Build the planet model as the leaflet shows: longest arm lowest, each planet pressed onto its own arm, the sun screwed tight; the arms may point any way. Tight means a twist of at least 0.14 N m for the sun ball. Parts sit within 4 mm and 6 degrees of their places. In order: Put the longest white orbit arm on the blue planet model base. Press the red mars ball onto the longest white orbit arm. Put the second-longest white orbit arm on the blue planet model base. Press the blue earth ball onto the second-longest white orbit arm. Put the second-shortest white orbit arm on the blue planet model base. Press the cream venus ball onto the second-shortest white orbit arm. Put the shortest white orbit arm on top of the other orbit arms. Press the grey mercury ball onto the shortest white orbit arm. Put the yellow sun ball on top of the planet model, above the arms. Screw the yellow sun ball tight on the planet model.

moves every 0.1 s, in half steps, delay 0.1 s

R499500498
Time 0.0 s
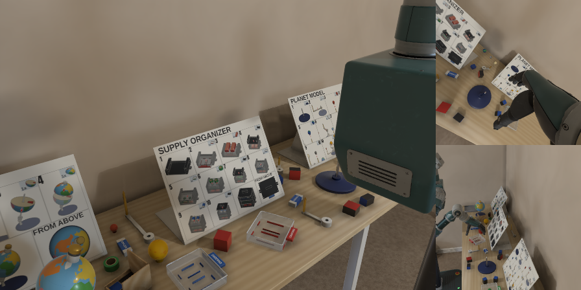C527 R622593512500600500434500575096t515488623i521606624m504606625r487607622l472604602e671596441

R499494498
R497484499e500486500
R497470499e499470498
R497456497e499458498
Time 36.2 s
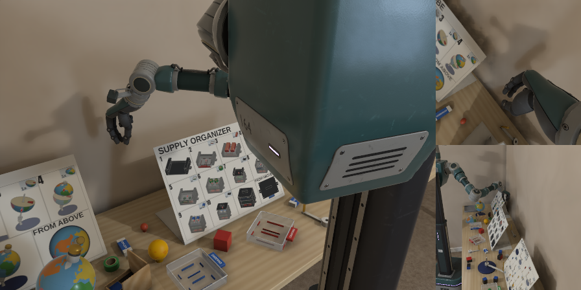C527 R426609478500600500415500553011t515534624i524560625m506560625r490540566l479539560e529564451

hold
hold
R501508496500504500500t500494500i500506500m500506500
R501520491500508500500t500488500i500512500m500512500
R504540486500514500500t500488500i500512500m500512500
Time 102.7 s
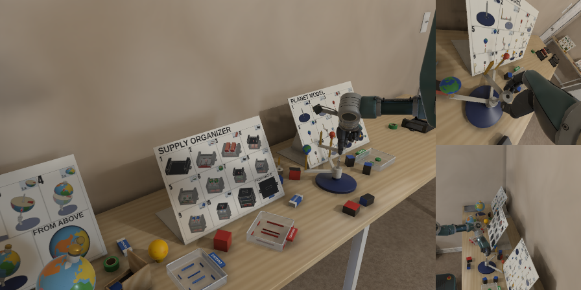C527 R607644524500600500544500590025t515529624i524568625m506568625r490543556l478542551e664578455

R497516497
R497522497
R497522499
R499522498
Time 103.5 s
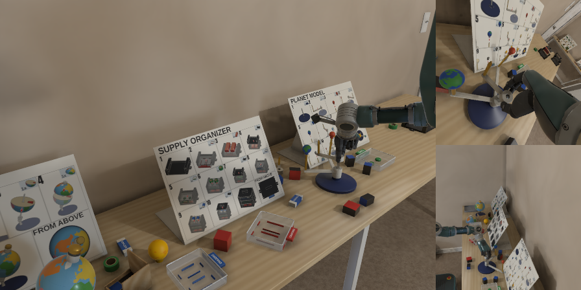C527 R606653524500600500544500590025t515529624i524568625m506568625r490543556l478542551e660581453

R499536496
R497528499
R497518499t503513496i499493498
hold
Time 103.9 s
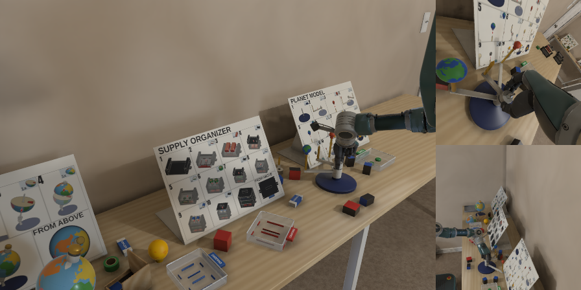C527 R606660524500600500544500590025t515529624i524568625m506568625r490543556l478542551e658583452

R499500498t503514496m500493498
Rt503516496i498492498m500492498
Rt503517495i498491498m499491497
Rt502513496i499493498m500493498
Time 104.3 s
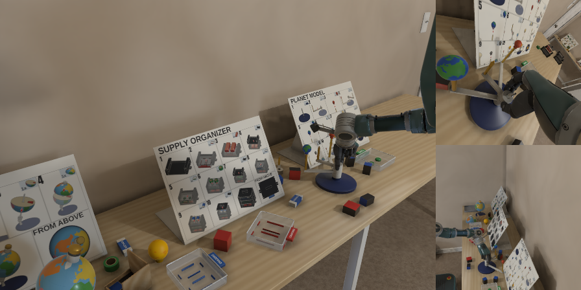C527 R607661524500600500544500590024t515529624i523568625m506568625r490543556l478542551e657584452

Rt501504499i500498499m500498499
Rt500499500i501500500m501501500
Rt500499500i500502500m500502500
Rt500499500i500502500m500502500
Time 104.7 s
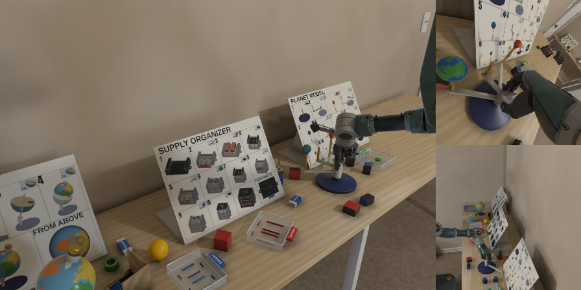C527 R606661524500600500544500590027t515527624i524568625m506569625r490543556l478542551e657584452

Rt500498500i500503500m500502500
Rt500493500i500506500m500506500r500499501l500499501
Rt500491500i500506500m500507500r500497503l501497503
Ri500505500m500505500r500498506l501498505
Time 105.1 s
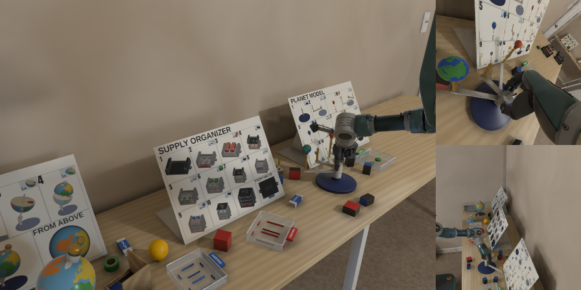C527 R606661524500600500544500590037t514523624i524573625m506574625r490542557l478541551e657584452

Rt501496500
Rr500500503l500500502
R499488498r500500502l500500502e504492507
R499476498r500500502e511488509
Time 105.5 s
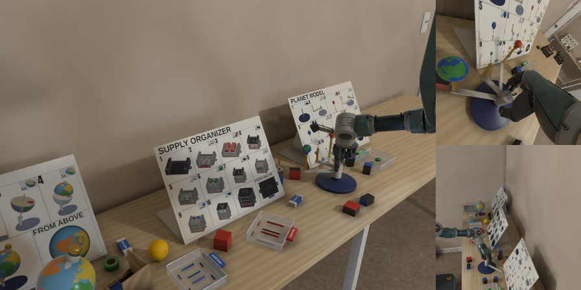C527 R606661524500600500544500590045t515517624i524577625m506578625r490540562l479539556e657584452

R499454498500498500500r500500502l500500502e520482511
R501438497498496501500r500500502
R503424503500492500500r500500502l501500502
R502422508500488500500
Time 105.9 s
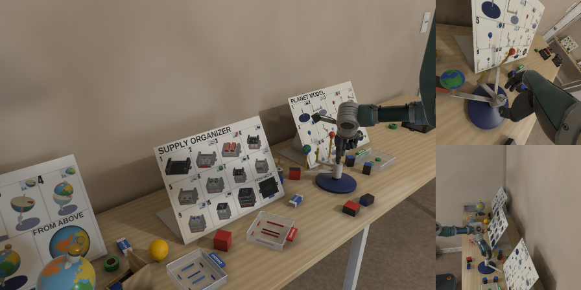C527 R606650524500600500542500591046t515517624i524577625m506578625r490540565l478539558e661580454

R501430510500488500500
R501444510500492500500
R500462506500496500500
R501476502500498500500
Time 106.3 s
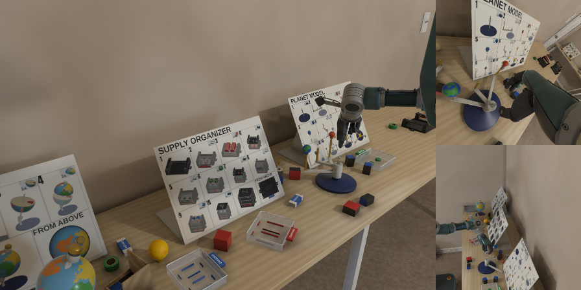C527 R607636527500600500536500593046t515517624i524577625m506578625r490540566l479539559e667575457

R500488500
hold
hold
hold
B503499503
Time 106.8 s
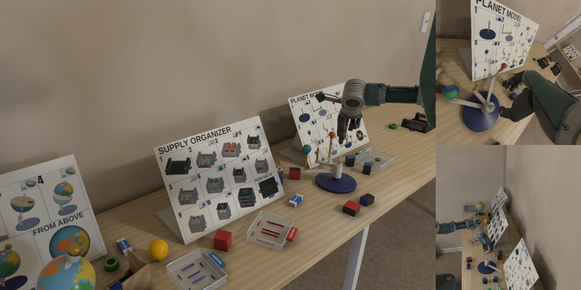C527 R607634528500600500535500594046t515517624i524577625m506578625r490540566l479539559e667573458

B510495511
B521490522
B532484533
B541481542
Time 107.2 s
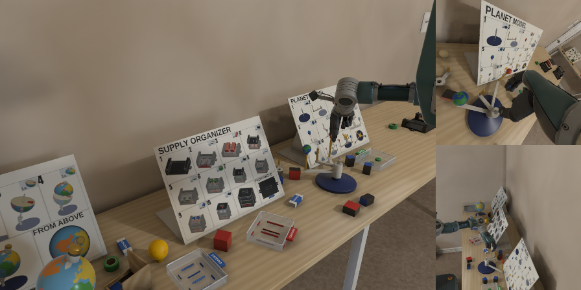C527 R599634533500600501531500595046t515517624i524577625m506578625r490540566l479539559e663573464

B546479548
B549478551
B549478550
B545479547
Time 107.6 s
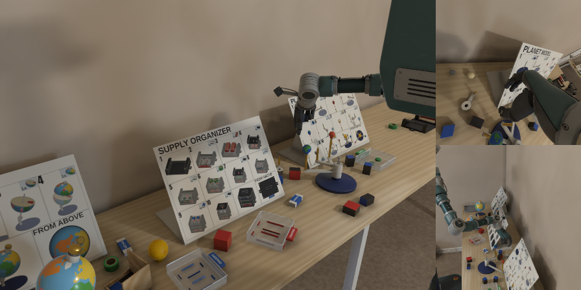C527 R569635552500600500517500599046t515517624i524577625m506578625r490540566l479539559e645573491

B539482541
R504496492 B531486534
B522490523
B510495511
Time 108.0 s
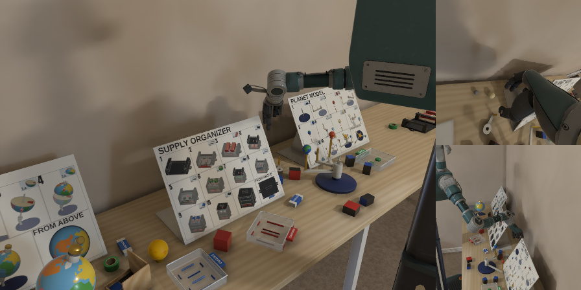C527 R544635564500600500506500600046t515517624i524577625m506578625r490540566l479539559e624573513

hold
hold
hold
hold
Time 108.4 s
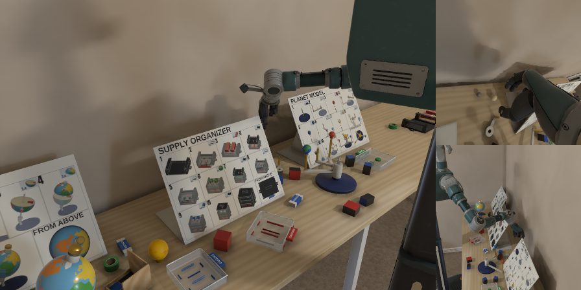C527 R543634564500600500505500600046t515517624i524577625m506578625r490540566l479539559e622573516

hold
hold
hold
hold
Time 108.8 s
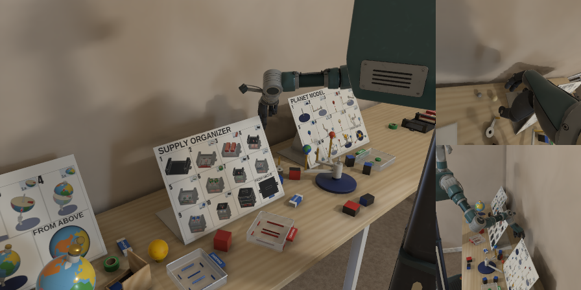C527 R542635564500600500505500600046t515517624i524577625m506578625r490540566l479539559e621573516

hold
R503508503500498500500
R507520510500496500500
R513538521500490500500
